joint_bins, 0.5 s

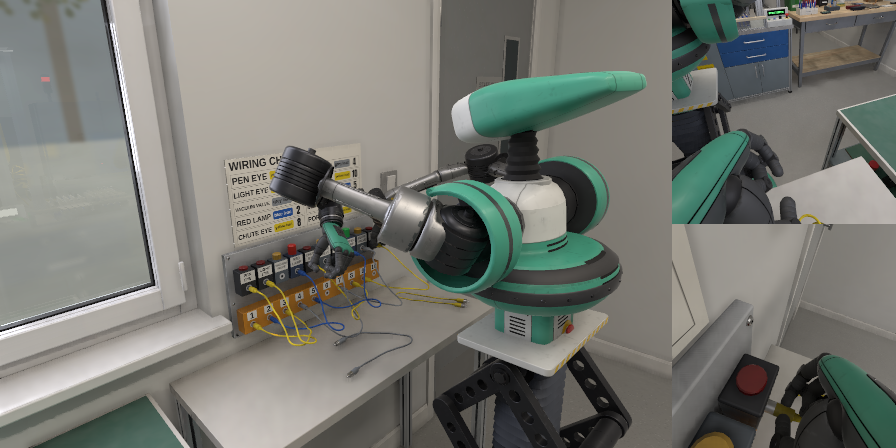R joints 106 25 -116 83 -107 86 -22, 593 -169 197, 36 14 -92, -1 -99 -15, 1, tips 17 35 107, 18 57 109, 7 45 63, -10 43 56, -22 42 51. L joints 122 35 -126 100 -57 112 66, 373 251 279, 7 53 -84, 100 1 9, 13, tips 18 -27 106, 17 -67 107, 7 -43 74, -10 -40 66, -21 -39 59. Torso joints 317. Base. Camera -371 810 666, 74 -61 -27, -65 -76 -5

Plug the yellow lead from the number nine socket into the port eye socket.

129 130 128 134 128 129 131 0 127 121 132 127 134 133 128 128 128 128 128 128 128 128 128 128 128 128 129 128 128 128 34 128 128 128 128 128 128 128 128 128 128 128 128 128 128 128 128 128 128 128
